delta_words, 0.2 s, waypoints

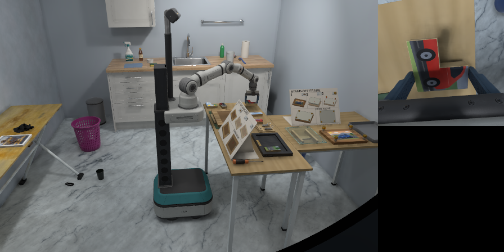R 586 946 2447, 0 100 0, 100 0 3, 99. Base. Camera 1802, 0 44 90, 100 0 0

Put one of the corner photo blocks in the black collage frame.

R up 33 near 11 tipaway 0 close 10 B500500500
